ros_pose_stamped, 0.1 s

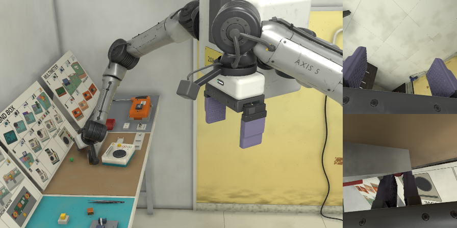R 421 -543 23, 20 -73 -66, 96 26 -1, 13. L 367 441 531, 0 0 -100, 0 -100 0, 94. Base. Camera 737 947 847, -40 -81 -42, -89 46 -2
right_pose: {position: {x: 0.4212, y: -0.5427, z: 0.0229}, orientation: {x: 0.551, y: 0.725, z: -0.253, w: 0.327}}
right_gripper: {position: 0.0134}
left_pose: {position: {x: 0.3674, y: 0.4410, z: 0.5314}, orientation: {x: -1.000, y: 0.000, z: 0.000, w: 0.000}}
left_gripper: {position: 0.0940}
base: {forward: 0.0000, left: 0.0000, turn_left: 0.000}

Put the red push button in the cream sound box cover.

right_pose: {position: {x: 0.4147, y: -0.5379, z: 0.0422}, orientation: {x: 0.532, y: 0.761, z: -0.238, w: 0.284}}
right_gripper: {position: 0.0126}
left_pose: {position: {x: 0.3674, y: 0.4409, z: 0.5314}, orientation: {x: -1.000, y: 0.000, z: 0.001, w: 0.000}}
